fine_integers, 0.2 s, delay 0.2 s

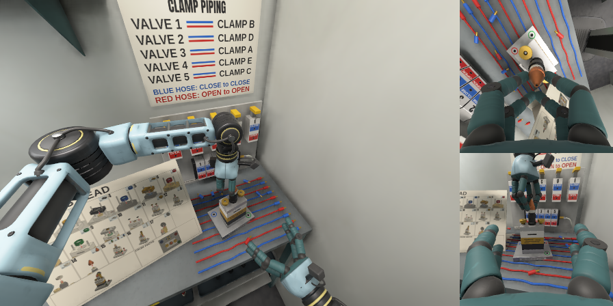R 357 -65 1011, 77 64 7, 64 -77 0, 112, tips 19 -66 131, 19 66 131, -19 66 131, -19 -66 131. L 476 77 1049, 0 0 -100, -100 -5 0, 19, tips 19 18 131, 19 -17 130, -19 -7 131, -19 4 131. Base. Camera 138 13 1469, 77 12 -62, 16 -99 0
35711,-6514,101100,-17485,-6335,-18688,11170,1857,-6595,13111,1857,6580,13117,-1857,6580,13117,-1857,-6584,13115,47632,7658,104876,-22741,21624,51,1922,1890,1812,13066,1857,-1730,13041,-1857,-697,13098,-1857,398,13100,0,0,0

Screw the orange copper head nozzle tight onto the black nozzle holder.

35692,-6535,101121,-17474,-6342,-18698,11170,1858,-6583,13116,1857,6567,13123,-1857,6567,13123,-1857,-6567,13123,48637,7439,104916,-15695,27183,66,443,1880,984,12806,1857,-371,12597,-1857,733,12432,-1857,-1084,12332,0,2,2
